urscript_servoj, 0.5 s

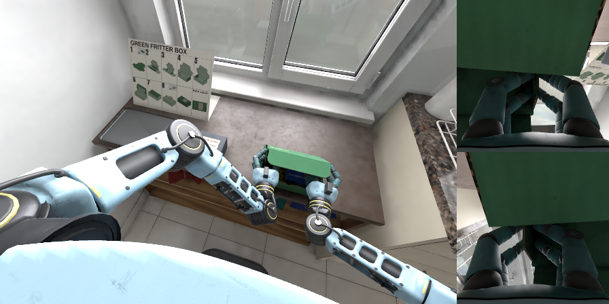R joints 21 47 -75 104 -58 -67 27, 507 -203 849, 99 -9 -12, 10 99 9, 10, tips 18 -18 129, 19 8 127, -19 10 128, -19 -15 129. L joints 66 -4 -131 81 -7 -99 49, 507 -9 849, 99 9 -12, -11 99 -11, 0, tips 19 12 129, 19 -3 126, -19 -5 127, -19 9 128. Torso joints 720. Base. Head 17 56. Camera 121 20 1408, 53 16 -83, 29 -96 0
servoj([0.3624, 0.8165, -1.3096, 1.8196, -1.0145, -1.1750, 0.4765]) # right
rq_move(231) # right
set_thumb([0.018, -0.018, 0.129]) # right
set_index([0.019, 0.008, 0.127]) # right
set_middle([-0.019, 0.010, 0.128]) # right
set_ring([-0.019, -0.015, 0.129]) # right
servoj([1.1515, -0.0645, -2.2949, 1.4107, -0.1210, -1.7265, 0.8523]) # left
rq_move(255) # left
set_thumb([0.019, 0.012, 0.129]) # left
set_index([0.019, -0.003, 0.126]) # left
set_middle([-0.019, -0.005, 0.127]) # left
set_ring([-0.019, 0.009, 0.128]) # left
set_torso([0.720])
set_base([0.000, 0.000, 0.0000])
set_head([0.2989, 0.9791])

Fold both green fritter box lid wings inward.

servoj([0.3602, 0.8187, -1.3098, 1.8227, -1.0154, -1.1777, 0.4743]) # right
rq_move(181) # right
set_thumb([0.018, -0.024, 0.131]) # right
set_index([0.019, 0.025, 0.131]) # right
set_middle([-0.019, 0.035, 0.132]) # right
set_ring([-0.019, -0.024, 0.131]) # right
servoj([1.1494, -0.0668, -2.2960, 1.4063, -0.1197, -1.7263, 0.8494]) # left
set_thumb([0.019, 0.009, 0.128]) # left
set_index([0.019, 0.002, 0.123]) # left
set_middle([-0.019, 0.004, 0.122]) # left
set_ring([-0.019, -0.008, 0.118]) # left
set_base([0.000, 0.000, 0.0002])
